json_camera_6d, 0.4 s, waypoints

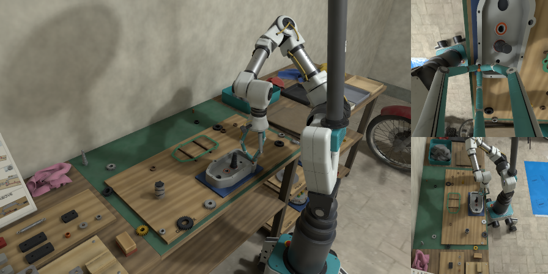R 194 84 1276, 0 84 54, -23 -53 82, 5, tips 0 -10 198, 7 4 198, -7 4 198. Base. Camera 872, 3 -83 -56
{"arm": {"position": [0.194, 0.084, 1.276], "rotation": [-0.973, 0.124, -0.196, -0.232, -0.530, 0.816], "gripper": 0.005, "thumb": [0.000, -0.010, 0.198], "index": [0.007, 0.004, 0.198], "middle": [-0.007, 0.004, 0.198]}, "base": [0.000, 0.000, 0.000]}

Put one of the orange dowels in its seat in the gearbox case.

{"arm": {"position": [0.195, 0.086, 1.277], "rotation": [-0.973, 0.124, -0.197, -0.233, -0.529, 0.816], "gripper": 0.000, "thumb": [0.000, -0.001, 0.195], "index": [-0.006, -0.002, 0.193], "middle": [0.006, -0.004, 0.192]}, "base": [0.000, 0.000, 0.000]}
